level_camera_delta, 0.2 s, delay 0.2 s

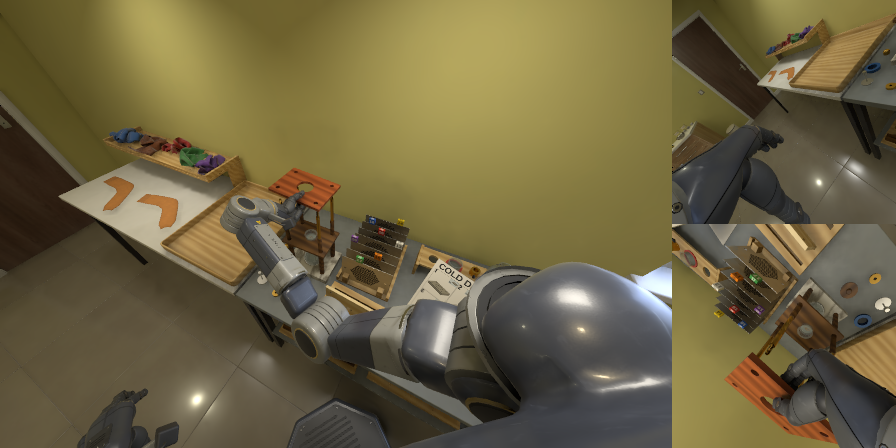R -106 447 551, 43 -7 90, 7 100 4, 4, tips 15 36 125, 22 56 126, 4 54 125, -13 53 122, -27 53 109. L -382 609 28, -9 99 10, 67 13 -73, 96, tips 15 12 123, 21 -106 124, 4 -106 125, -13 -107 122, -28 -104 102. Base. Head -26 46. Camera 863, 0 72 70, 100 0 0

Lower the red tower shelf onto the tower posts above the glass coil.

R501506500499498497496t498522491i499489496m501493496r500497499l500500500 L500500500 B500500500
